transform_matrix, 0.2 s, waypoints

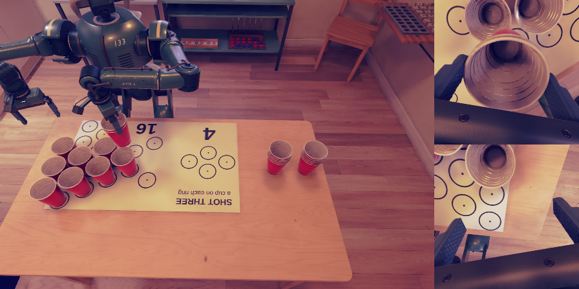R 378 -237 251, 0 0 -100, 34 -94 0, 110. L 414 62 267, 0 0 -100, -81 -59 0, 92. Base. Camera 1020 452 975, -58 0 -81, -1 100 1
right matrix: 0.940 0.340 0.000 0.378 0.340 -0.940 0.005 -0.237 0.001 -0.004 -1.000 0.251; gripper: 0.110
left matrix: 0.587 -0.809 0.001 0.414 -0.809 -0.587 0.001 0.062 -0.001 -0.002 -1.000 0.267; gripper: 0.092
base: 0.000 0.000 0.000

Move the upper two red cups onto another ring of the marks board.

right matrix: 0.940 0.341 0.000 0.378 0.341 -0.940 0.003 -0.237 0.001 -0.003 -1.000 0.252
left matrix: 0.669 -0.744 -0.001 0.400 -0.744 -0.669 0.002 0.063 -0.001 -0.001 -1.000 0.267
